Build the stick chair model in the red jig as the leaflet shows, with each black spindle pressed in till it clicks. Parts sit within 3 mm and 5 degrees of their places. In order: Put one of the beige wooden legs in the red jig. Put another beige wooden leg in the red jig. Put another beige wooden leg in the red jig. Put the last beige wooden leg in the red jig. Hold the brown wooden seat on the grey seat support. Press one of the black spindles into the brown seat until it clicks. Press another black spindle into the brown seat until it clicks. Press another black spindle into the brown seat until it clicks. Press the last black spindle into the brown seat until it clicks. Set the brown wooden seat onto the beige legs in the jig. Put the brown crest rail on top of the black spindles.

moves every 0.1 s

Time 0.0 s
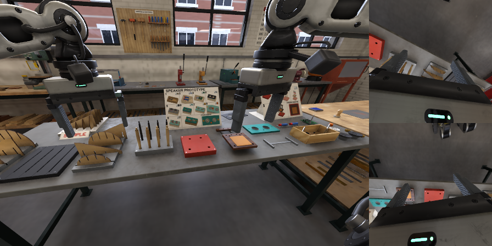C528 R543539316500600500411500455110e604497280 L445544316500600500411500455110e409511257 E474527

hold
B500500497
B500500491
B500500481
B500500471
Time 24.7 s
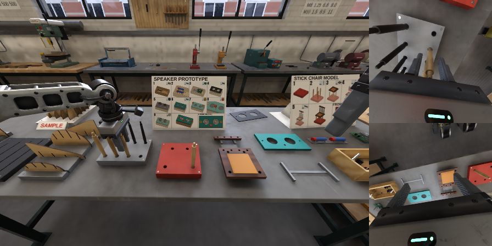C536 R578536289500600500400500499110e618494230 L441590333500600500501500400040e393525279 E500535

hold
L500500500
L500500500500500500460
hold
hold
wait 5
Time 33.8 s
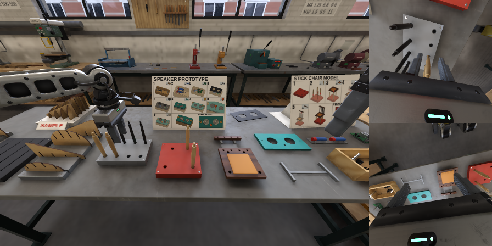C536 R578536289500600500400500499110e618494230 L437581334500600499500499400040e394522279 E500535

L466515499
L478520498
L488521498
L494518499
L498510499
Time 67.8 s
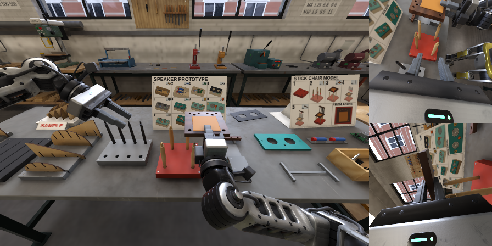C536 R518564327501500600500600500018e583593268 L455557327576564502501501400040e380534263 E500535

R473500498
R475500497
R477500496e477502507
R478500495
R479499496
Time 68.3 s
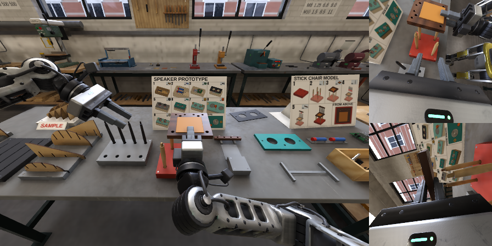C536 R503564325500500600500600500018e569596272 L455557327576564502501501400040e380534263 E500535

R480500498
R482502499
R486505499
R490508498
R494510499
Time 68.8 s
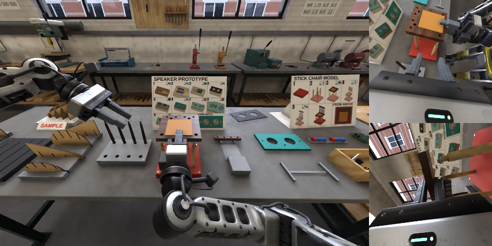C536 R495567324500500600500600500018e561597272 L455557327576564502501501400040e380534263 E500535

R496510499
hold
hold
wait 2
R500500500
R501501500
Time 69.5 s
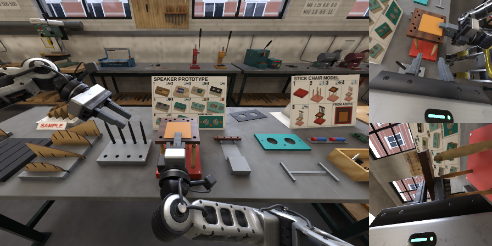C536 R495569324500500600500600500018e561598271 L455557327576564502501501400040e380534263 E500535

hold
R500501500
R500501500
R500502500
R500502500
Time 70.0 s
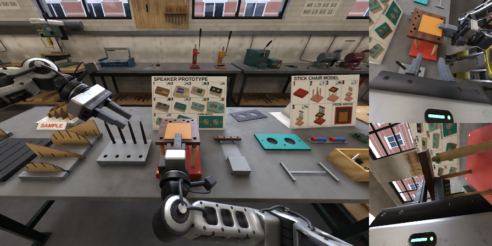C536 R495570324500500600500600500018e561598270 L455557327576564502501501400040e380534263 E500535

R500503500
R501503500
R501503500
R500503499
R500503499
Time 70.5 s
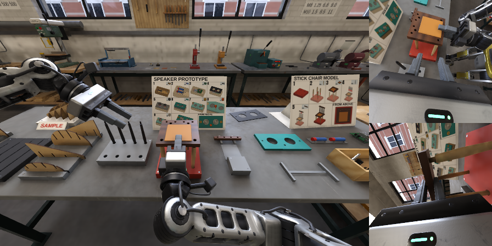C536 R495572324500500600500600500018e562598270 L455557327576564502501501400040e380534263 E500535

R500504500
R500504500
R499503500
R499503500
R499503500
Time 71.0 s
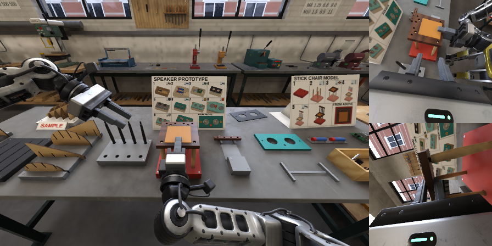C536 R495574324500500600500600500018e562599269 L455557327576564502501501400040e380534263 E500535

R500503500
R500502500
R501502499501500500500
R501502499
R501502500
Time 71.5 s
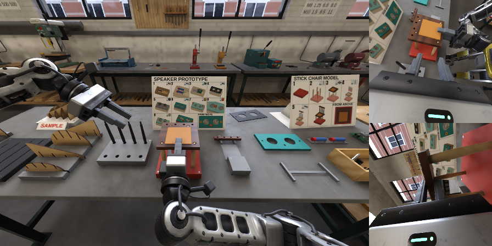C536 R495575324500499600500600501018e563599268 L455557327576564502501501400040e380534263 E500535

R500503501
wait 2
L500501504499500503500
L500501508499500505500
L501502511500500507500
L500503512500500509500
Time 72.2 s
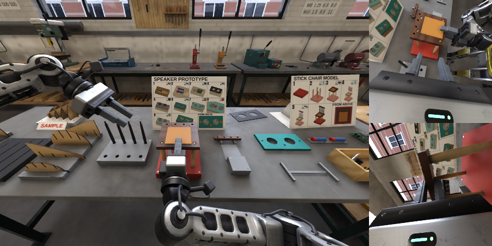C536 R495575324500499600500600501018e563599268 L455558330572569501501500400040e382532267 E500535

L501503514500500511500
L501504515500500512500
L501504517500500514500
L501504519500500515500
L501504520500500515500
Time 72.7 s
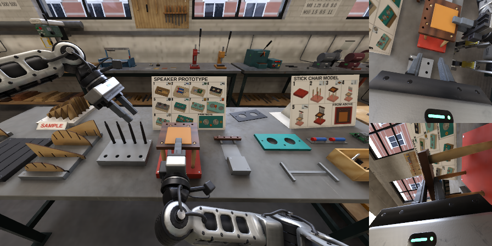C536 R495575324500499600500600501018e563599269 L455559338554584500501500400040e390527277 E500535

L500504521500500516500
L500506522500500518500
L500508522500500518500
L498513520500500518500
L497517518500500519497
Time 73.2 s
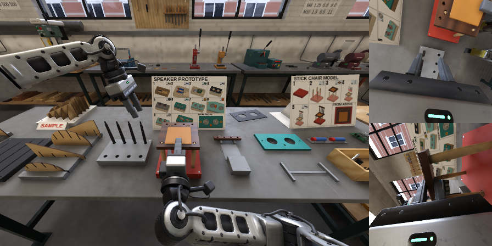C536 R495575324500499600500600501018e563599268 L455564350524597499501499400040e405521289 E500535

L497521513500501519500e527492513
L497523508501501518500e521496510
L498523504501500511500
L499523502
L499522501
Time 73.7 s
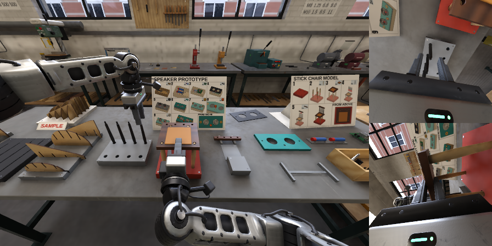C536 R495575324500499600500600501018e563599268 L454576354500600499500499400037e414522294 E500535

L500521500500500500500
L500520500
L499519500
L499518499
L500517499
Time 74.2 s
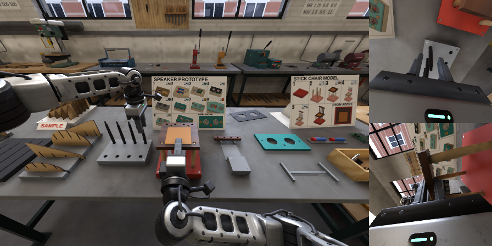C536 R495575324500499600500600501018e563599268 L453586354500600499500499400037e413527294 E500535

L500515499
L500513499
L500511499
L501509500
hold
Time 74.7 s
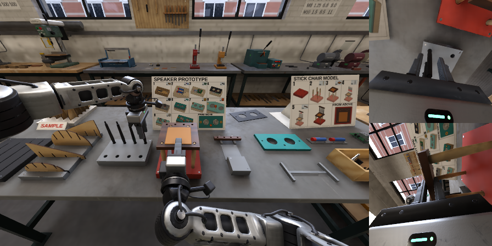C536 R495575324500499600500600501018e563599268 L453593353500600499501499400037e413530294 E500535

hold
L500500500
hold
L500500500500500500463
hold
hold
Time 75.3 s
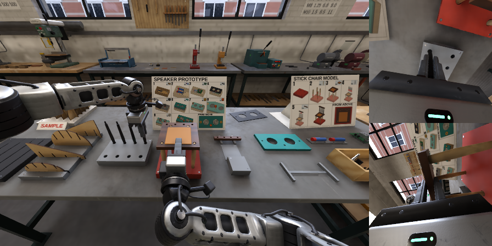C536 R495575324500499600500600501018e563599268 L454593353500600500500500400011e413530294 E500535

hold
hold
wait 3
L501494500
L501488500
R501503500 L502482500
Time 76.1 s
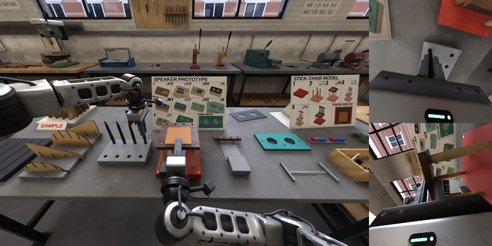C536 R495575324500499600500600501018e563599268 L454590353500600500501500400011e413529294 E500535

L502480500
L500476500
L499473500
L498470500
L499469501
